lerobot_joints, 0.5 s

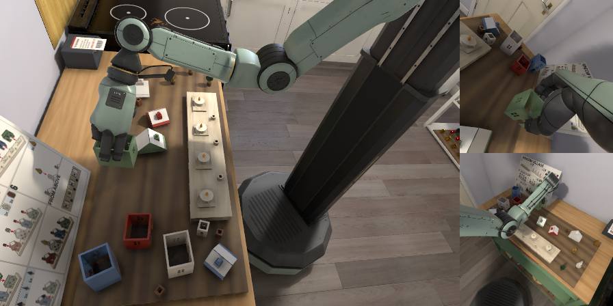R joints 23 34 73 35 -87 -83, 728 -152 140, 22 -14 -96, 52 86 0, 52, tips 19 19 149, 31 89 150, 8 89 150, -13 51 68. Torso joints 755. Base. Camera 765 324 695, -41 -47 -78, -86 49 15
{"j1.pos": 23.3, "j2.pos": 34.1, "j3.pos": 72.6, "j4.pos": 34.6, "j5.pos": -86.8, "j6.pos": -83.0, "grip.pos": 45, "thumb_x.pos": 19.2, "thumb_y.pos": 18.6, "thumb_z.pos": 148.8, "index_x.pos": 31.1, "index_y.pos": 89.1, "index_z.pos": 150.0, "middle_x.pos": 8.5, "middle_y.pos": 89.5, "middle_z.pos": 149.6, "ring_x.pos": -13.5, "ring_y.pos": 50.7, "ring_z.pos": 68.0, "t1.pos": 755.0, "forward.pos": 0.0, "left.pos": 0.0, "turn_left.pos": 0.0}

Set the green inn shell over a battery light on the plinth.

{"j1.pos": 25.6, "j2.pos": 28.8, "j3.pos": 88.6, "j4.pos": 31.4, "j5.pos": -91.8, "j6.pos": -70.9, "grip.pos": 32, "thumb_x.pos": 20.5, "thumb_y.pos": 29.5, "thumb_z.pos": 147.6, "index_x.pos": 29.8, "index_y.pos": 82.6, "index_z.pos": 149.0, "middle_x.pos": 8.2, "middle_y.pos": 85.4, "middle_z.pos": 148.8, "ring_x.pos": -13.4, "ring_y.pos": 50.4, "ring_z.pos": 68.5, "t1.pos": 755.0, "forward.pos": 0.0, "left.pos": 0.0, "turn_left.pos": 0.0}
